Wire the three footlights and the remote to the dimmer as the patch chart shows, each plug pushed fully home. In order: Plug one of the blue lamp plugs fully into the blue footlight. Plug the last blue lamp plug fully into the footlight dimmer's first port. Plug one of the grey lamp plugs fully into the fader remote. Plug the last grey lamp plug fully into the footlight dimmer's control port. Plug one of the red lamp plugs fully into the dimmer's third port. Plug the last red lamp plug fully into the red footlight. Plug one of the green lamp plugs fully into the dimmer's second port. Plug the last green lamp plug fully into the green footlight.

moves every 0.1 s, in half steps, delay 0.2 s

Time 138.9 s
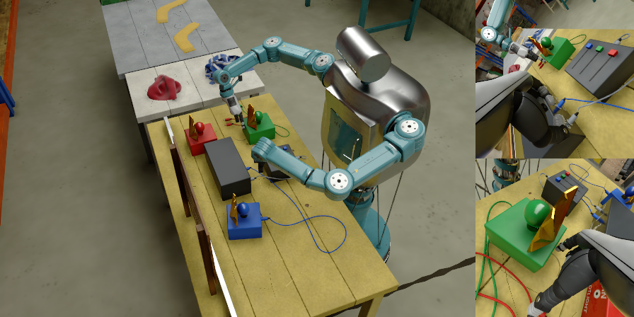C545 R484814633507596528533525409073t515488623i519607624m506544574e529750674 L507800537491600498520500402011t518472606i518434607m506456574e572761477

R499478498
R500494500i499499500
hold
hold
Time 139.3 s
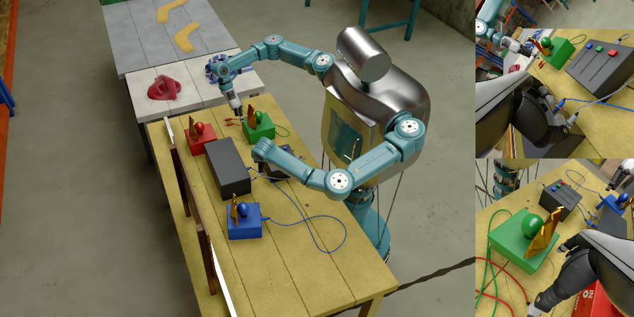C545 R484805632507596528533525409072t515488623i516606623m506544574e529748675 L507800537491600498520500402011t518472606i518434607m506456574e572761477

B500498499
B499491497
B499480493
B498469489
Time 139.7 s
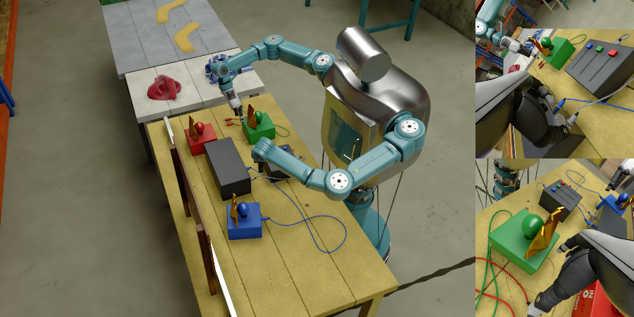C545 R484805633507596528533525409072t515488623i515605624m506544574e529748675 L507800537491600499519500402011t518472606i518434607m506456574e572761477

B498459486
B498451484
B497445481
B496440479
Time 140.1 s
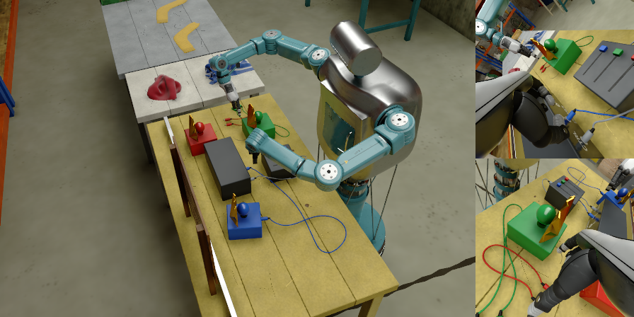C545 R481805649508596528530525408072t515488623i515605624m506544574e527748690 L501800553491600499516500401011t518472606i518434607m506456574e564761490

B496437478
B496436478
B496437478
B497439479
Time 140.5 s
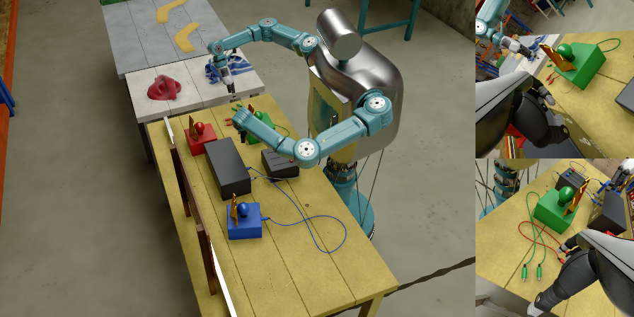C545 R475805682510596528524525406072t515488623i515605624m506544574e524748720 L489800585491600499510500401011t518472606i518434607m506456574e548761519

B497443480
B497449482
B498457485
L501498497500500500500 B498466488
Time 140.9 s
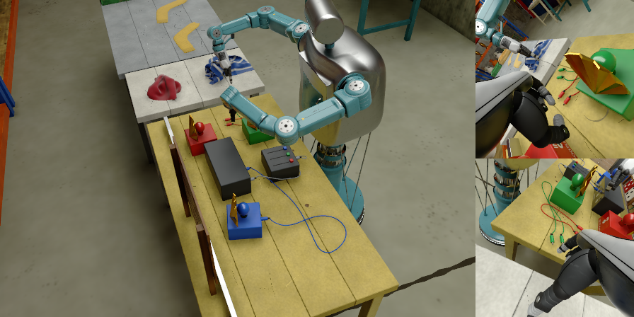C545 R472805717512596527518524405072t515488623i515605624m506544574e523748751 L479800619491600500503500400011t518472606i518434607m506456574e533761549

B499476491
L501500497 B499487495
hold
hold
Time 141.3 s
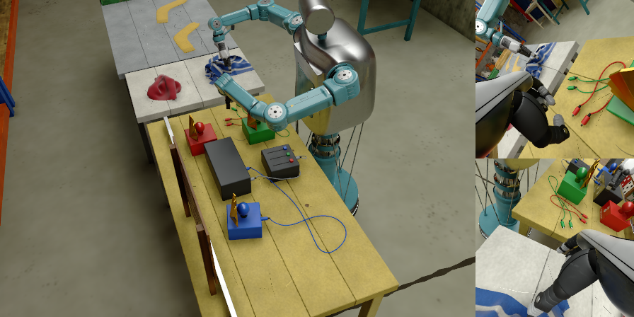C545 R471805738513596526514524404072t515488623i515605624m506544574e524748770 L474799640491600500499500400011t518472606i518434607m506456574e526761567

hold
hold
hold
hold
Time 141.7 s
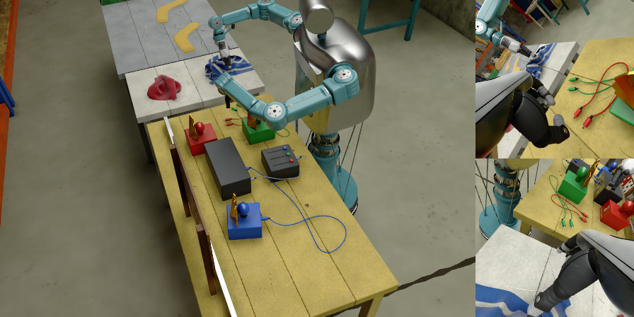C545 R471805738513596526514525404072t515488623i515605624m506544574e524748771 L474800640491600500499500400011t518472606i518434607m506456574e525761568

hold
hold
hold
hold
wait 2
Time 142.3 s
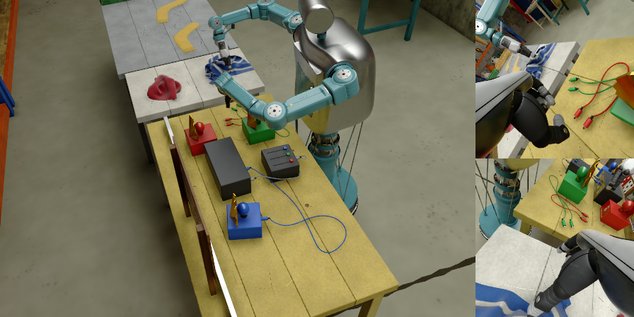C545 R471805738513596526514525404072t515488623i515605624m506544574e524748771 L474800641491600500499500400011t518472606i518434607m506456574e525761568

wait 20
L501522502
L502544504
L498556505499502498500
L496558506
L496558506501500497500
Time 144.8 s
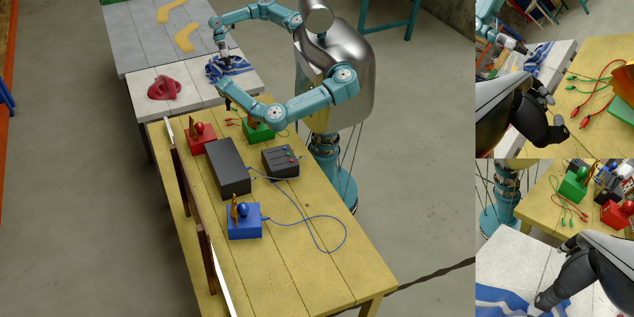C545 R471805738513596526514525404072t515488623i515605624m506544574e524748771 L475806641491600500499500400011t518472606i518434607m506456574e526764569

L498556505501500497500
L497556504
L495558504500502500500
L496560506
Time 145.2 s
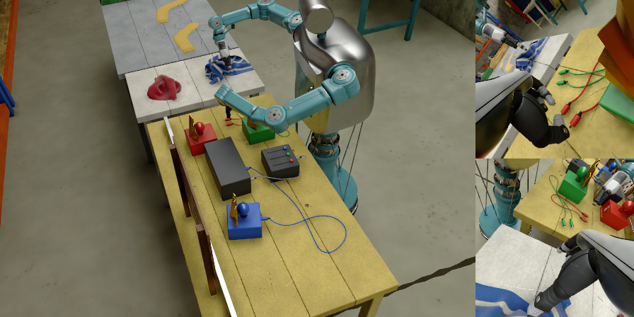C545 R471805738513596526514525404072t515488623i515605624m506544574e524748771 L474818642494600500498500400011t518472606i518434607m506456574e527769573

L498558505499500498500
L502550504
L502540504
L501532502
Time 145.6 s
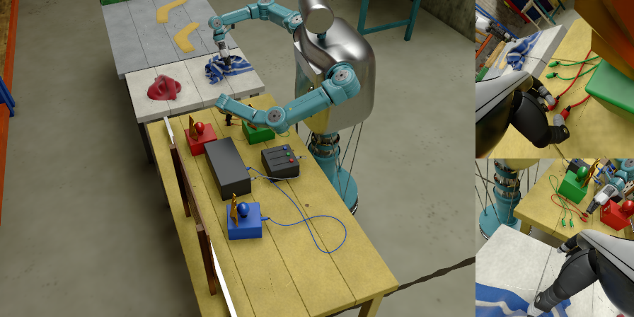C545 R471805739513596526514525404072t515488623i515605624m506544574e524748771 L473831643495600500498500400011t518472606i518434607m506456574e528775578

L500526500
L499516498
hold
hold
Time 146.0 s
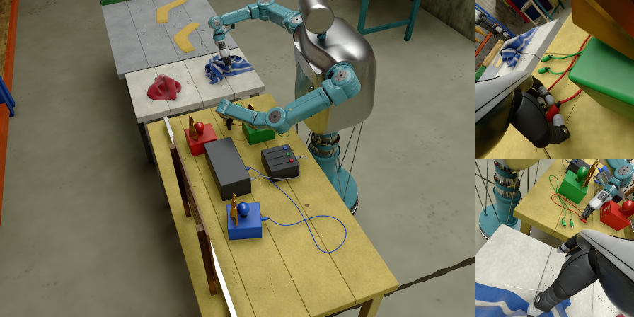C545 R471805738513596526514525404072t515488623i515605624m506544574e524748771 L474837644495600500498500400011t518472606i518435607m506456574e529778581

Lt500496500i500503501
Lt500495500i500504501
hold
Li501505500
Li501505500
